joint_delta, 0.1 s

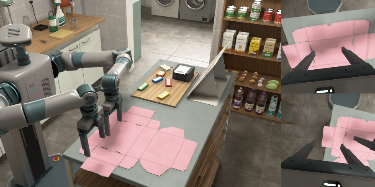R joints 117 41 -103 92 -68 92 -130, 628 -249 144, 0 5 -100, 1 100 5, 110. L joints 100 12 -87 89 -80 95 -102, 595 -26 73, 0 0 -100, 0 100 0, 117. Torso joints 586. Base. Camera 1211 -1043 992, -35 77 -52, 91 41 -1

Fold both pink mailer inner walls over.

R496500499503497496502480 L507540508520505508481473 B500500500
